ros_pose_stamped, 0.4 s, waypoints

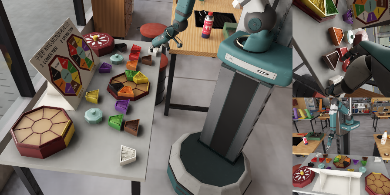R 60 -471 112, -46 -23 -86, 65 -74 -15, 52, tips 15 1 124, 15 93 125, 6 44 74. Base. Camera 992 256 793, -56 -49 -67, -68 73 3
pose: {position: {x: 0.0597, y: -0.4706, z: 0.1119}, orientation: {x: 0.894, y: 0.360, z: -0.265, w: 0.021}}
gripper: {position: 0.0518}
thumb: {thumb_x: 0.0152, thumb_y: 0.0014, thumb_z: 0.1243}
index: {index_x: 0.0147, index_y: 0.0929, index_z: 0.1250}
middle: {middle_x: 0.0064, middle_y: 0.0435, middle_z: 0.0744}
base: {forward: 0.0000, left: 0.0000, turn_left: 0.000}

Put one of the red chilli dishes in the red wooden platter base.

pose: {position: {x: 0.0615, y: -0.4707, z: 0.1117}, orientation: {x: 0.894, y: 0.361, z: -0.266, w: 0.020}}
gripper: {position: 0.0520}
thumb: {thumb_x: 0.0152, thumb_y: 0.0011, thumb_z: 0.1243}
index: {index_x: 0.0147, index_y: 0.0930, index_z: 0.1250}
middle: {middle_x: 0.0064, middle_y: 0.0435, middle_z: 0.0745}
base: {forward: 0.0896, left: -0.0026, turn_left: -0.063}
